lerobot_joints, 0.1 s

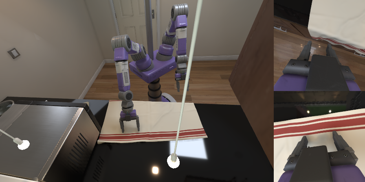R joints 37 33 -13 102 34 2 -50, 428 -558 19, 42 -28 -86, -55 -84 0, 88. L joints -48 46 -21 124 -1 -12 -5, 432 -85 61, 46 -32 -83, -59 -80 -2, 53. Torso joints 287. Camera 865 -706 754, -64 35 -68, 58 81 -13
{"right_j1.pos": 36.7, "right_j2.pos": 33.1, "right_j3.pos": -12.6, "right_j4.pos": 102.0, "right_j5.pos": 34.1, "right_j6.pos": 1.9, "right_j7.pos": -49.5, "right_grip.pos": 94, "left_j1.pos": -48.4, "left_j2.pos": 45.8, "left_j3.pos": -21.3, "left_j4.pos": 124.3, "left_j5.pos": -0.5, "left_j6.pos": -11.5, "left_j7.pos": -4.8, "left_grip.pos": 56, "t1.pos": 286.6}

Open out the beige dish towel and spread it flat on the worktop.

{"right_j1.pos": 36.9, "right_j2.pos": 33.5, "right_j3.pos": -12.5, "right_j4.pos": 101.7, "right_j5.pos": 34.1, "right_j6.pos": 2.0, "right_j7.pos": -49.5, "right_grip.pos": 94, "left_j1.pos": -58.0, "left_j2.pos": 52.4, "left_j3.pos": -27.2, "left_j4.pos": 119.9, "left_j5.pos": 7.0, "left_j6.pos": -14.6, "left_j7.pos": 2.4, "left_grip.pos": 60, "t1.pos": 287.0}
